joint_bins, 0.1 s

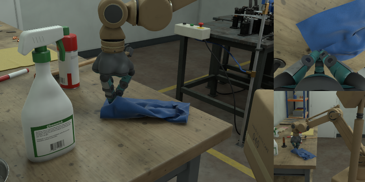R joints -13 40 116 0 90 -117, 649 148 957, 0 0 -100, -65 76 0, 1, tips 0 -10 119, 9 5 120, -11 6 121. Torso joints 48. Camera 529 867 1273, 7 -92 -39, -100 -9 2

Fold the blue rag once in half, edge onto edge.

131 129 129 128 128 122 0 128 128 128 128 128 128 128 128 128 128
